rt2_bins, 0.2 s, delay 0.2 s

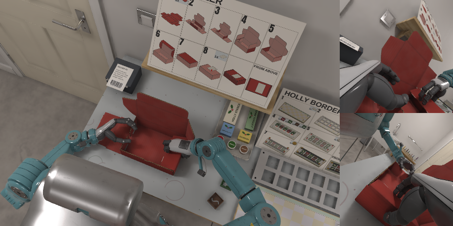R 395 -64 921, -1 14 -99, -6 99 14, 50, tips 15 14 125, 21 79 125, 4 80 125. L 380 127 935, 8 -99 -10, -98 -6 -19, 39, tips 20 -23 124, 21 -76 125, 5 -80 125. Base. Camera 24 -215 2281, 35 17 -92, 44 -90 0

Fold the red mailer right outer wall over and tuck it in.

0 128 124 121 116 127 128 149 128 134 128 128 133 128 128 126 128 128 128 128 128 128 128 136 128 128 128 128 128 128 128 128 128 128 128 128
